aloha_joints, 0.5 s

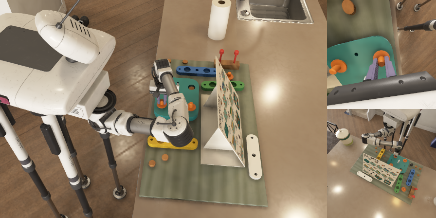R joints 14 107 -77 137 -69 86 19, 407 269 71, 0 1 -100, -97 -25 0, 19. Torso joints 631. Base. Camera 742 -720 1226, -20 62 -76, 95 32 1
[0.246, 1.872, -1.342, 2.384, -1.203, 1.499, 0.338, 0.17, 0.631, 0.000, 0.000, 0.000]

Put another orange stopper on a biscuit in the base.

[0.244, 1.863, -1.370, 2.396, -1.230, 1.483, 0.345, 0.13, 0.631, 0.000, 0.000, 0.000]
